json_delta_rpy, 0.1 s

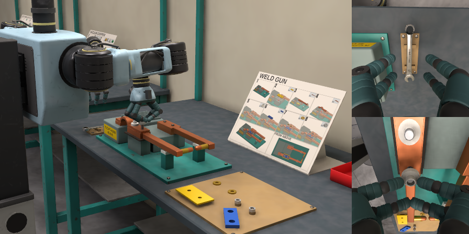R 429 58 114, -2 -17 -99, 99 -11 0, 17, tips 19 -16 108, 19 17 109, -19 7 108, -19 -6 108. L 449 425 130, 3 3 -100, 11 99 3, 49, tips 19 33 131, 19 -32 131, -19 -32 131, -19 33 131. Base. Camera -524 -1290 611, 60 75 -27, 78 -63 1

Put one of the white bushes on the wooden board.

{"right": {"position": {"x": 2.2, "y": -10.1, "z": 8.6}, "grip": 0.02}}
